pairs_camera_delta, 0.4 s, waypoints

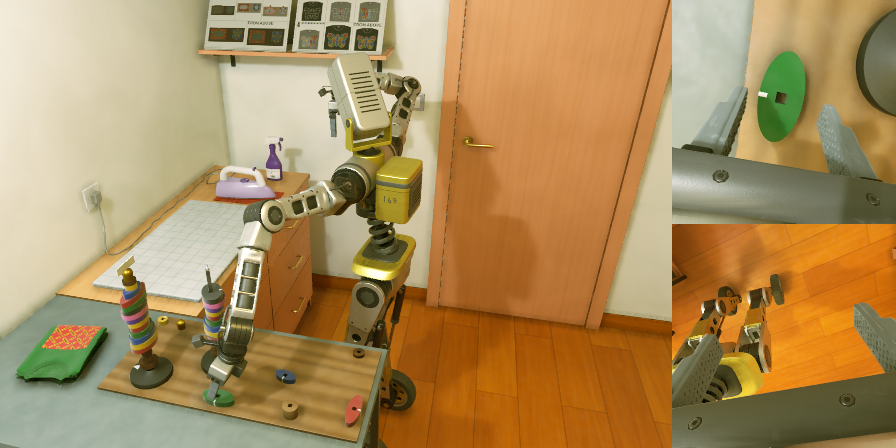R 17 -368 2042, 2 88 47, 41 -43 80, 110. L -298 410 1342, -34 77 54, 32 -45 83, 60. Base. Camera 1894, -2 -88 -47

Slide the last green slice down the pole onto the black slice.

R: position x=+0 y=+0 z=+0 | L: position x=-5 y=+33 z=+19 rotation rx=+0.0 ry=+0.1 rz=+0.1 | base forward=+0 left=+0 turn_left=+0.0
